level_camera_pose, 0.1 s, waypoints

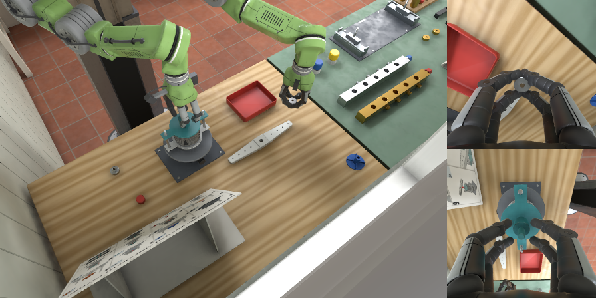R -116 701 538, -1 100 0, -58 0 81, 30, tips 18 -23 147, 18 23 146, -18 23 147, -18 -23 147. L 228 816 685, -1 100 0, 93 1 -37, 0, tips 20 5 146, 18 -6 145, -18 -2 144, -18 5 144. Base. Camera 901, 0 85 52, 100 0 0
R471675384499600500442500581030t500500500i500500500m500500500r500500500 L557704421499600500593501463000t500500500i500500500m500500500r500500500 B500500500

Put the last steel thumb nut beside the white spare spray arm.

R471679384500600500442500582030i500500501m500499500 L561718423500600500588500452000t499488494i500517491m500514492r500486493 B500499500
